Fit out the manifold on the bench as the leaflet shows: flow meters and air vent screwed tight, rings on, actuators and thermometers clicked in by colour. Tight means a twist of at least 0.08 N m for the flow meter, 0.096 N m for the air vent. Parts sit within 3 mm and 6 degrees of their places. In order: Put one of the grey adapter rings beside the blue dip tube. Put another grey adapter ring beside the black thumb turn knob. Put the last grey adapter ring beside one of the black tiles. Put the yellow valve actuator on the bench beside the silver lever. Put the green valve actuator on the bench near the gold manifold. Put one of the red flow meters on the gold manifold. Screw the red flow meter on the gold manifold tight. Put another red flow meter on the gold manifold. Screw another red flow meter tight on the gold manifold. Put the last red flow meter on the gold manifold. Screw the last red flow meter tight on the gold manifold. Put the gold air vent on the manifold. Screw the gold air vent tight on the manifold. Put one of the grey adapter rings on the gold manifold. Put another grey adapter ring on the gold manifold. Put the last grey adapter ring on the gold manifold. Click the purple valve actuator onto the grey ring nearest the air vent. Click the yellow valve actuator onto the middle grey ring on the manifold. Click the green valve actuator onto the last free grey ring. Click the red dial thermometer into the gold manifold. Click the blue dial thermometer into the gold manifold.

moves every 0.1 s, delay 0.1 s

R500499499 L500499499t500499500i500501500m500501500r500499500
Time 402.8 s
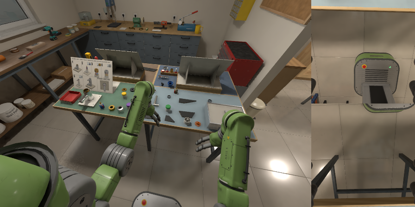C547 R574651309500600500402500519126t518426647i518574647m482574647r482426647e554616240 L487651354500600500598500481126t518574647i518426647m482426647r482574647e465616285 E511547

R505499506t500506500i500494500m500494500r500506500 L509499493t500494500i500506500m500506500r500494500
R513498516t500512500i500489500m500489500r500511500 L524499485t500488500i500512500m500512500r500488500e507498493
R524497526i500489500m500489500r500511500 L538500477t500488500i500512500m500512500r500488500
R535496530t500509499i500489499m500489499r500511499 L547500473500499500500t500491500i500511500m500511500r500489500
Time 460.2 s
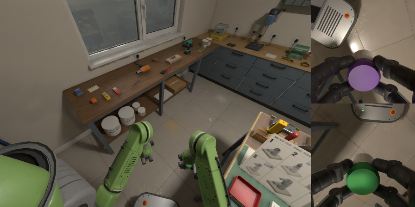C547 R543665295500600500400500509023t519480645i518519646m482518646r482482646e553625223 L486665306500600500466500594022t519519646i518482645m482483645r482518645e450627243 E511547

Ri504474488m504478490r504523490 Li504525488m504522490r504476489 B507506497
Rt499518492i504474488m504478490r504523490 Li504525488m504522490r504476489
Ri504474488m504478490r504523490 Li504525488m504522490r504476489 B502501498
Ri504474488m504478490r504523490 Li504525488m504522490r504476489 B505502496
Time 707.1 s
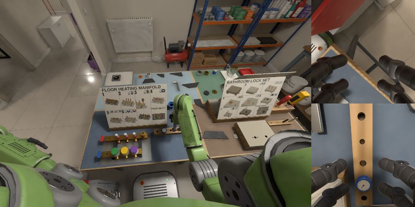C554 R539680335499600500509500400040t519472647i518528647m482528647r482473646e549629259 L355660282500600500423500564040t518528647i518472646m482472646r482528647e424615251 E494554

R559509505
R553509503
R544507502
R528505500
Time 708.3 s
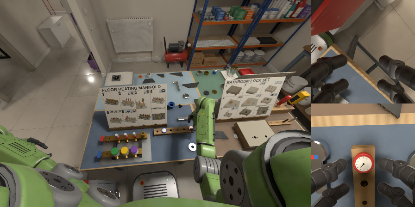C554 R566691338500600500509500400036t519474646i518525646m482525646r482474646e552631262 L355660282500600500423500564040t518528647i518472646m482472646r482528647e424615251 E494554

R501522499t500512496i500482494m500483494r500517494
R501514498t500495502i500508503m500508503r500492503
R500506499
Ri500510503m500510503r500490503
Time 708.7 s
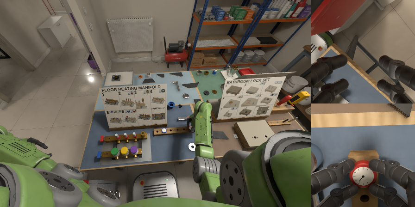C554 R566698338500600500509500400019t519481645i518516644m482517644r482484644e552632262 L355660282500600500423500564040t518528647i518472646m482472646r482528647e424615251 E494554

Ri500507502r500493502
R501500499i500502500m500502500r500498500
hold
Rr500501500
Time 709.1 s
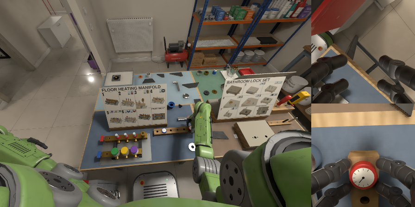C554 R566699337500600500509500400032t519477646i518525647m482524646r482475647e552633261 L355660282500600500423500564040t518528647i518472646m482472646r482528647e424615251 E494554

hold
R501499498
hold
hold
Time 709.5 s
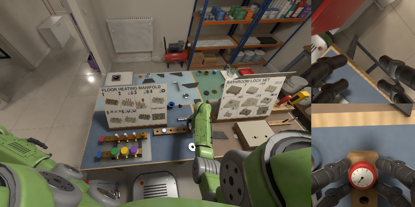C554 R566699337500600500509500400031t519477646i518524647m482524646r482476647e552633261 L355660282500600500423500564040t518528647i518472646m482472646r482528647e424615251 E494554

hold
Rt500504500i500495500m500496500r500505500
R500500499
Rt500504500m500496500r500505500
Rt500504500i500495500m500496500r500505500
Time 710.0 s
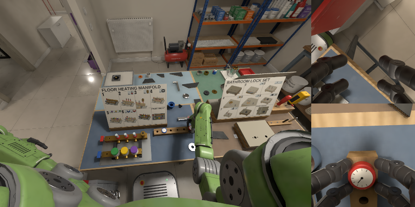C554 R566699337500600500509500400026t519479646i518521647m482522646r482479647e552633261 L355660282500600500423500564040t518528647i518472646m482472646r482528647e424615251 E494554

Rt500504500m500496500
Rt499500500i500499500m500499500r500501500
Rt500511495i500482492m500483493r500519492
Rt500522489i500467482m500468483r500534481
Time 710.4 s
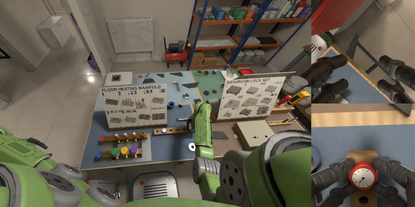C554 R566699337500600500509500400021t518482647i518518647m482519646r482482647e552633261 L355660282500600500423500564040t518528647i518472646m482472646r482528647e424615251 E494554

R500492499t500526487i500463479m500465480r500537478
R500477499t499516492i500473486m500477489r500528485
R491466500t499511495i500478490m500483492r500522489
R475463501m500482492r500522490
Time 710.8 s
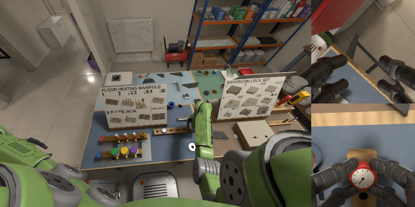C554 R565693337500600501509501400013t520486644i518515645m482514644r482486645e551631261 L355660282500600500423500564040t518528647i518472646m482472646r482528647e424615251 E494554

R459469502t499514494i500475489m500480491r500525488
R449478502t498517493i500472486m500477489r500528486
R444485502t498518492i500470485m500475488r500529485
R442488502t498517492i500472485m500476488
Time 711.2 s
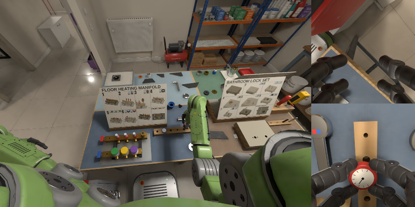C554 R548682338501600501509501400013t520486645i518515645m482514644r482486645e549628262 L355660282500600500423500564040t518528647i518472646m482472646r482528647e424615251 E494554

R442488501t498516492i500473486m500477489r500527486
R443487499t498514493i500475488m500479490r500525487
R444486495m500480491r500524488
R443485493t499513494i500476489
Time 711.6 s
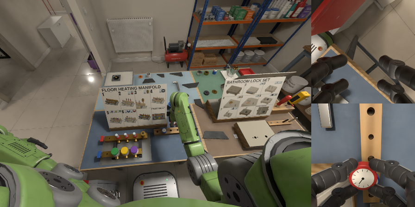C554 R525677338501600500509500400013t520486645i518515645m482514645r482486645e544627265 L355660282500600500423500564040t518528647i518472646m482472646r482528647e424615251 E494554

R444485490m500481491r500523488
R444484488
R445484487t498513494r501523489
R445485486i501477489r501523489
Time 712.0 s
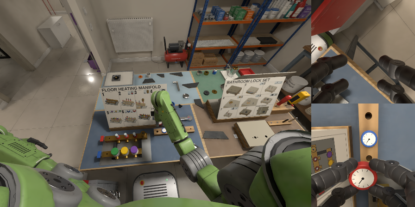C554 R501671334501600501509500400013t520486645i518515645m482514645r482486645e537625269 L355660282500600500423500564040t518528647i518472646m482472646r482528647e424615251 E494554

R445488486i501477489m501481492r501523489
R444492486i501477489m501481492r501523489
R444495486
R444497485
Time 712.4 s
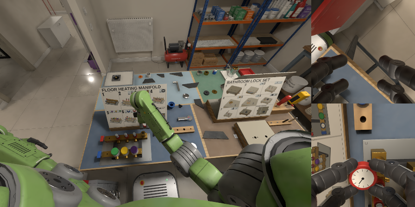C554 R478667328501600500509500400013t520486645i518515645m482514645r482486645e526623273 L355660282499600500423500564040t518528647i518472646m482472646r482528647e424615251 E494554

R444498485
R443498485i501477489m501482492r501522489
R444498486
R444498486e463484507
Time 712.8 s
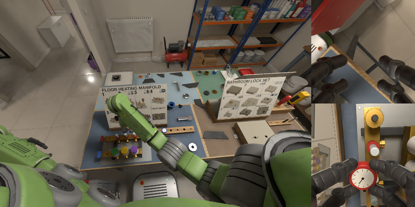C554 R455666322501600500509500400013t520486645i518515645m482514645r482486645e512619277 L356660282499600500423500564040t518528647i518472646m482472646r482528647e424615251 E494554

R444498486
R444497485t498512494i501477489m501482492r501522489
R450501487i501478489m501482492r501522489
R463508490i501478489m501482492r501522489
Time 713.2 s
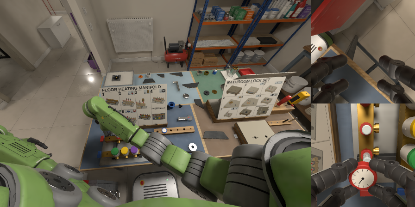C554 R432666317502600500509500400013t520486645i518515645m482514645r482486645e496611279 L356660282499600500423500564040t518528647i518472646m482472646r482528647e425615250 E494554

R478510494t498513494i501477489m501482491r501523488 L502499499
R492506497t498514494i501475489m501480491r501524488
Ri501475487m501479490r501525487
Rt498512495i501478490m501483493r501522490
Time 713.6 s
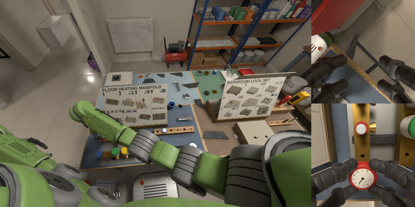C554 R424669315501600500509500400013t520486645i518515645m482514645r482486645e492609279 L356660282500600500423500564040t518528647i518472646m482472646r482528647e425615250 E494554

Rt498508497i501483493m502488495r501517493
Ri502483493m502488495r502517492
Ri502484494m502489496r502516493
R500499500i502484494m502489496r502516493
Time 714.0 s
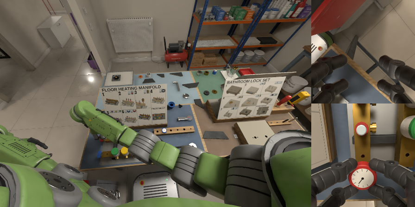C554 R423669315500600500509500400014t520486645i518515645m482514645r482485646e492609279 L356660282500600500423500564040t518528647i518472646m482472646r482528647e425615251 E494554

R501499501i502484493m502490496r502516493
R502499500t498508497i502484493m502489496r502516493
Ri502484493m502490496r502515493
Ri502484494m502490496r502515494
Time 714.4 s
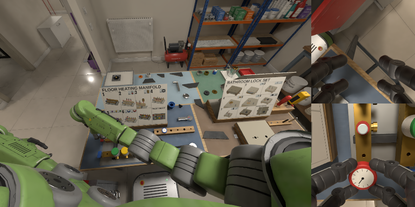C554 R423669315500600500509500400014t520486645i518516645m482514645r482485646e492609279 L356660282500600500423500564040t518528647i518472646m482472646r482528647e425615250 E494554

R501501499i502484494m502490496r502515494
R501511499500501500500i502484494m502490496r502515494
R501521498500502500500i502484494m502490497r502515494
R501527498500503500500t498507497i502485494m502491497r502515494
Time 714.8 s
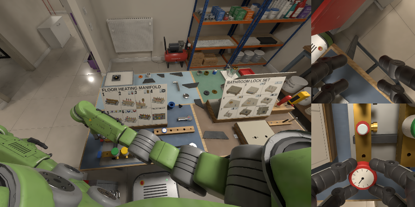C554 R423673315501600500508500400014t520485645i518516646m482514645r482485646e492610279 L356660282500600500423500564040t518528647i518472646m482472646r482528647e425615251 E494554

R501526499500503501500t498509496i502482492m502488495r502517492
R502521499t498510495i502480491m502486494r502519491
R502516499t498512495i502478490m502484493r502521490
R502513499t498509496i502482492m502487495r502517492
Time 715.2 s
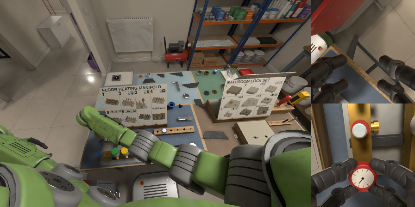C554 R423683315500600500505500400014t519486645i518515645m482514645r482486645e492612279 L356660282500600500423500564040t518528647i518472646m482472646r482528647e425615250 E494554

R501511499t498507497i502485494m502490496r502515494
R501510499i502485494m502490496r502515494
R502511499t498508497i502483493m502488496r502516493
R502512499t498511496i502479491m502485494r502520491
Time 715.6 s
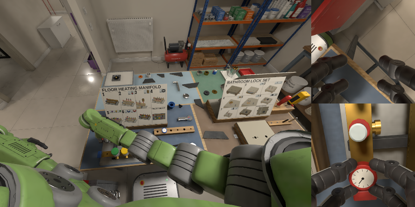C554 R423687315500600500505500400014t519485645i518516645m482514645r482485646e491613280 L356660282500600500423500564040t518528647i518472646m482472646r482528647e425615251 E494554

R502511499t498510496i502482492m502487495r502518492
R502509499t498511495i502480491m502485493r502520491
Rt498513494i502478489m502483492r502522489
R502504499i502477489m502482492r502523489
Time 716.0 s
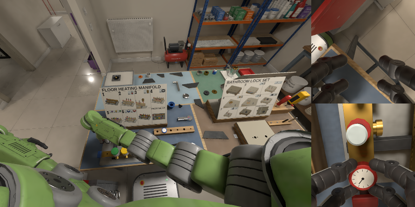C554 R423690315500600500505500400013t519486645i518515645m482514645r482486645e490612280 L356660282500600500423500564040t518528647i518472646m482472646r482528647e424615251 E494554

Rt498513494i502476489m502481492r502523489
R501499499t498514494i502475488m502480491r502525488 L501497499
Ri502475488m502480491r502525488
Ri502475488m502480491r502525488
Ri502475488m502480491r502525488 L501499499
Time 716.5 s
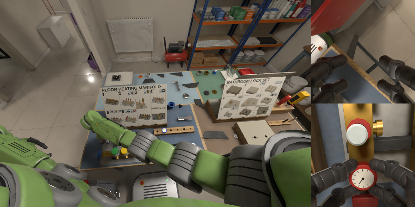C554 R423690315500600500505500400013t519486645i518515645m482514645r482486645e491613280 L356660282500600500423500564040t518528647i518472646m482472646r482528647e425614251 E494554

Ri502475488m502480491r502525488 L501496499
R501499499i502475488m503480491r502525488
Ri502475488m503480491r502525488
Ri503475488m503480491r503525488
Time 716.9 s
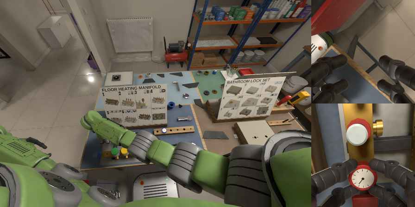C554 R423690315500600500505500400013t519486645i518515645m482514645r482486645e491613280 L356659282500600500423500564040t518528647i518472646m482472646r482528647e425614251 E494554

Ri503475488m503480491r503525488 L501497499
Ri503475488m503480491r503525488
Ri503475488m503480491r503525488
Ri503475488m503480491r503525488
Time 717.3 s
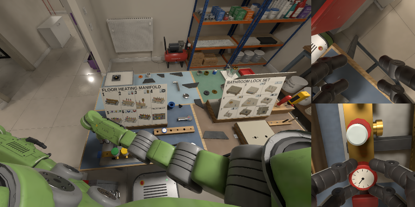C554 R423690315500600500505500400015t520485645i518516646m482515645r482485646e491613280 L356658282500600500423500564040t518528647i518472646m482472646r482528647e425614251 E494554

Ri503475488m503480491r503525488
Rt499508497i502485495m502488496r502514494
Rt500501500i500498500m500499500r500501500
Rt500499500i500501500m500501500r500499500
Rt500498500i500501500m500502500r500498500
Rt499498500i500501500m500502500r500498500
Rt499497500i500502500m500503500r500497500
Rt499493501i500505500m500507501r500492501
Rt498492501i500507500m500509501r500491501
Rt498492501i500507500m500508501
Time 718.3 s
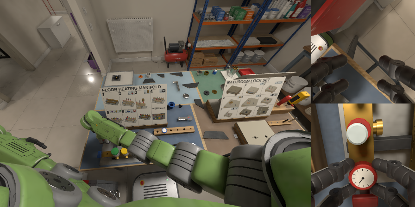C554 R423690315500600500505500400025t519480646i518521646m482519645r482480646e491613280 L356658282500600500423500564040t518528647i518472646m482472646r482528647e425614251 E494554

Rt499497501i500503501m500504501r500497501
R502492499r500499500
R503481499
R507469500i500499500m500499500r500501500
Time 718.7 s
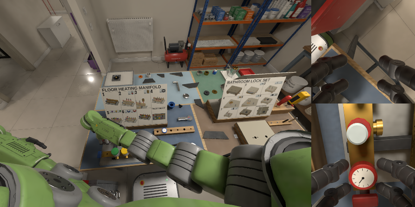C554 R423688315500600500505500400035t518475647i518525647m482525647r482475647e492613279 L356658282500600500423500564040t518528647i518472646m482472646r482528647e425614250 E494554

R516459502
R529460504
R544474506500499499500
R555489508
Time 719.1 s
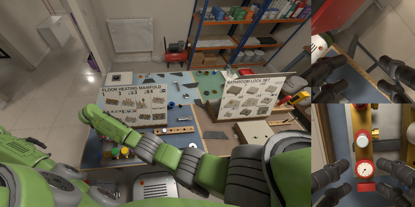C554 R431673316499600501505501400034t518475647i518525647m482525647r482476647e501617278 L356658282500600500423500564040t518528647i518472646m482472646r482528647e425614251 E494554

R559497509
R560500510499499499500
R559502510
R559502510
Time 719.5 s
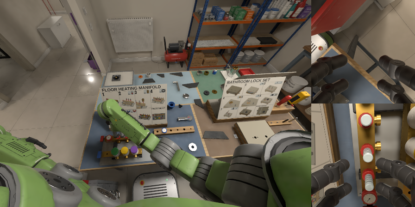C554 R454672321498600500506500400034t518475647i518525647m482524647r482476647e518624274 L356658282500600500423500564040t518528647i518472646m482472646r482528647e424614251 E494554

R559502510500499498500
R559503509
R559503509
R559506510500499499500
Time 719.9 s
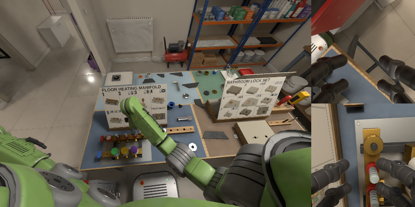C554 R478672325499600500507500400034t518475647i518525647m482524647r482476647e531627269 L356658282500600500423500564040t518528647i518472646m482472646r482528647e424614251 E494554

R559510510
R557516510500499499500
R555521509
R551523508500499499500
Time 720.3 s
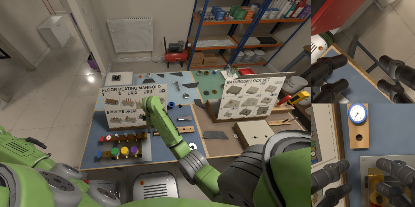C554 R500677330499600500509500400034t518475647i518525647m482524647r482476647e541630264 L355658282500600500423500564040t518528647i518472646m482472646r482528647e424614251 E494554

R544520507
R533514504
R517507502
hold
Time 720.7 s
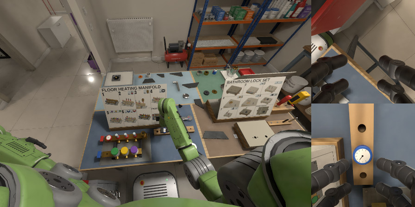C554 R515684332499600500509500400034t518475647i518525647m482524647r482476647e544632262 L355658282500600500423500564040t518528647i518472646m482472646r482528647e424614251 E494554

hold
hold
R501510499500500499500t500501500i500499500
R501522499
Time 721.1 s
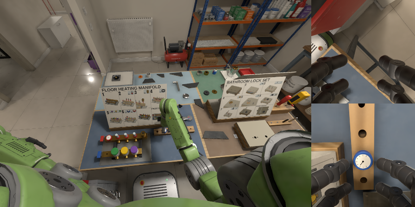C554 R516685333500600500509500400034t518475647i518525647m482524647r482476647e545633261 L355658282500600500423500564040t518528647i518472646m482472646r482528647e424614251 E494554

R501529499
R500528499
R500522499
R501514499
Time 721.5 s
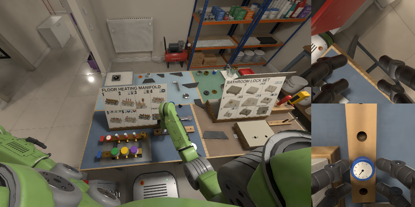C554 R516696332501600500509499400032t518476647i518524647m482524647r482476647e545636261 L355658282500600500423500564040t518528647i518472646m482472646r482528647e424614251 E494554

R501506499
Rr500499500
hold
Rr500498500
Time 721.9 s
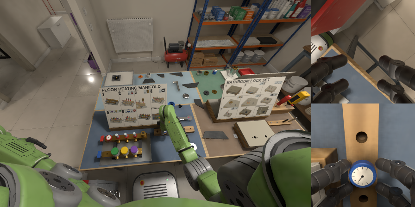C554 R516699333500600500509500400032t518476647i518524647m482524647r482478646e545636261 L355658282500600500423500564040t518528647i518472646m482472646r482528647e424614251 E494554

Rt500503500i500497500m500497500r500502500
Rt500506500i500495500m500495500r500504500
Ri500495500
Rt500505500i500495500m500495500r500504501
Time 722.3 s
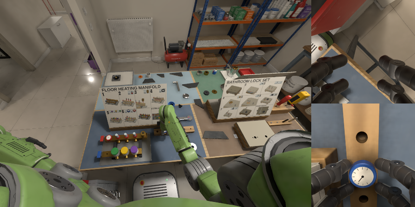C554 R516699333500600500509500400025t518480647i518521647m482522647r482480646e545636261 L355658282500600500423500564040t518528647i518472646m482472646r482528647e424614251 E494554

Rt500501500i500498500m500498500r500501500
Rt500510496i500485494m500486495r500513495
Rt500517492i500476489m500477490r500522489
Rt500519491i500474487m500476488r500524488
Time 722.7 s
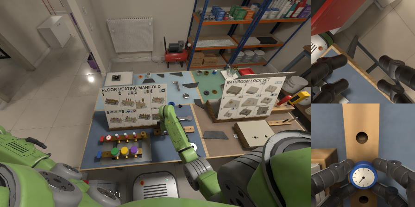C554 R516699332500600500509500400018t518483646i518517646m482517646r482484646e545636261 L355658282500600500423500564040t518528647i518472646m482472646r482528647e424614251 E494554

R501497499t500516493i500480491m500480491r500519492
R501486499t500515494m500482492r500518493
R500472498r500517493
R493459495t499514494i500481492
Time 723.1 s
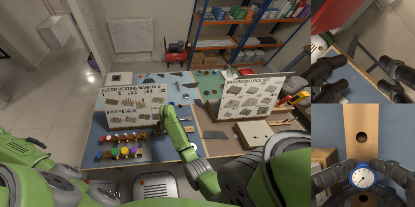C554 R516695332500600500509500400015t519485646i518515645m482515645r482486645e545635260 L355658282500600500423500564040t518528647i518472646m482472646r482528647e424614251 E494554

R485452492t499516493i500478490m500480491r500520491e496482503
R474455487t499517492i500476489m500478490r500522490
R466462483t499519491i500474487m500476488r500524488
R458469480
